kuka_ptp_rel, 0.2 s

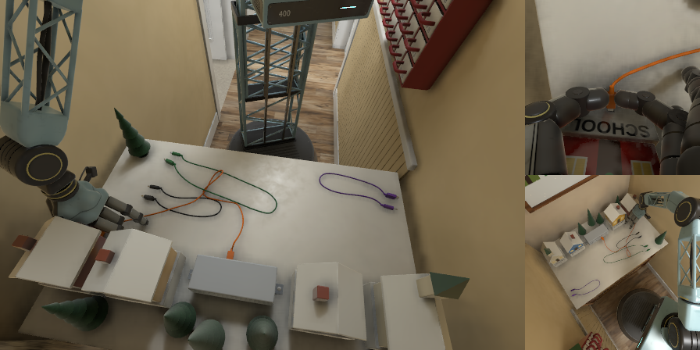R joints 63 71 18 68 -18 39 -118, 591 -667 26, 12 -2 -99, 26 96 1, 5, tips 0 -16 159, 30 95 176, 0 12 161, -30 95 176. Torso joints 658. Base. Camera 923 -321 676, -52 15 -84, 24 97 2

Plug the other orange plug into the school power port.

PTP_REL {A1 -0.07, A2 0.06, A3 0.01, A4 -0.20, A5 0.02, A6 0.13, A7 0.01}
GRIP(0.0)
